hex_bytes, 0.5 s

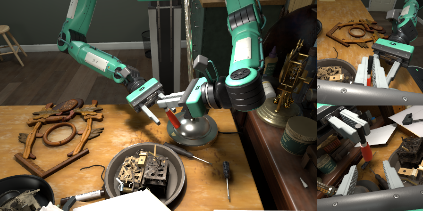R -2 427 496, 60 20 -78, -79 30 -53, 49. L -2 361 471, -83 41 38, 41 0 91, 10. Camera 1293, -3 62 78, 100 4 0

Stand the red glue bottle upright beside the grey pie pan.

8067F07FF8008008008D27EF7EC803800800800FF9
